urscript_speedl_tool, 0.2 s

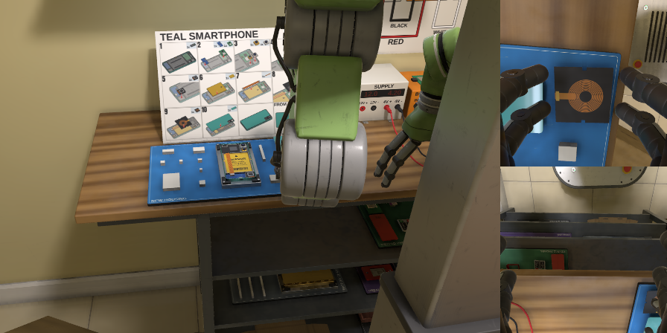R 347 553 792, 0 100 0, -98 0 -18, 126, tips 18 -74 147, 18 74 147, -18 74 147, -18 -74 147. L 171 633 941, 17 98 4, 19 0 -98, 60, tips 18 38 146, 18 -38 146, -18 -39 147, -18 39 146. Camera 691, 1 56 83, 100 -2 0

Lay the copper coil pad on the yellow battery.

speedl(in_tool([0.000, 0.000, 0.000, 0.00, 0.00, 0.00]), a=5) # right
rq_move(0) # right
set_thumb([0.000, 0.000, 0.000]) # right
set_index([0.000, 0.000, 0.000]) # right
set_middle([0.000, 0.000, 0.000]) # right
set_ring([0.000, 0.000, 0.000]) # right
speedl(in_tool([-0.010, -0.001, 0.039, 0.00, 0.00, 0.00]), a=5) # left
rq_move(133) # left
set_thumb([0.000, 0.000, 0.000]) # left
set_index([0.000, 0.000, 0.000]) # left
set_middle([0.000, 0.000, 0.000]) # left
set_ring([0.000, 0.000, 0.000]) # left
